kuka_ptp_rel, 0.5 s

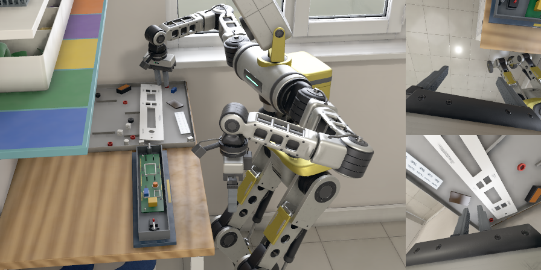R joints 79 108 -80 122 86 -99 -32, 233 -490 99, -15 -15 -98, 72 -69 0, 19. L joints 111 80 -91 111 -79 107 -172, 358 380 199, 0 0 -100, -42 -91 0, 110. Torso joints 361. Base. Camera 894 1469 1075, -33 -80 -51, -92 39 -1

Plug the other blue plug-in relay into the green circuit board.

R: PTP_REL {A1 -2.64, A2 10.12, A3 -5.91, A4 -7.43, A5 -3.96, A6 7.96, A7 -12.91}
